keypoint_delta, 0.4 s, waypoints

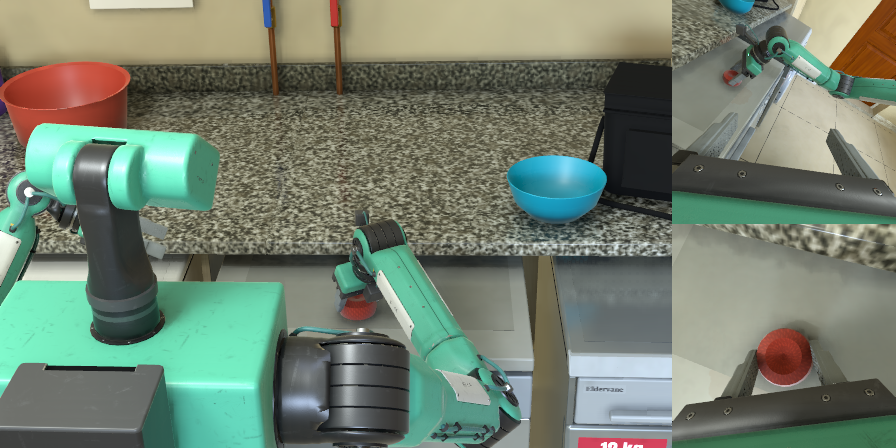R -10 1088 1707, -20 84 50, 92 -1 39, 62. L -321 846 1523, 89 45 2, 14 -24 -96, 110. Camera 1119, -2 48 88, 100 5 0

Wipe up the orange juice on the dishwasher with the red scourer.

R510497498509500504491500496 L500500500
